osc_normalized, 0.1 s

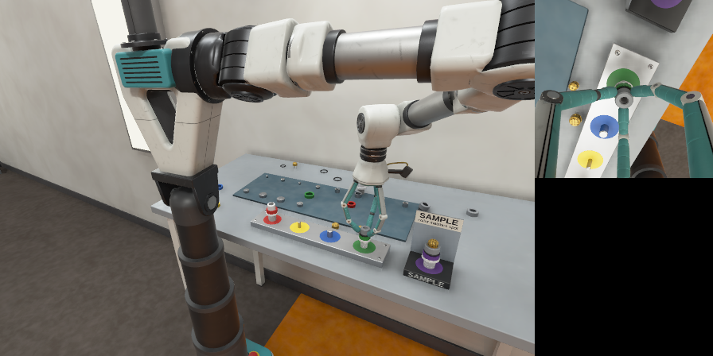R 230 -380 77, -2 2 -100, -98 21 3, 22, tips 0 -17 199, 15 9 198, -16 8 198. Base. Camera -466 -507 561, 78 47 -42, 48 -87 -8

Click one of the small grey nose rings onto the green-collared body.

[0.000, 0.000, 0.000, 0.000, 0.000, 0.000, 0.57, 0.000, -0.008, 0.003, 0.008, 0.004, 0.003, -0.007, 0.004, 0.003, 0.000, 0.000, 0.000]
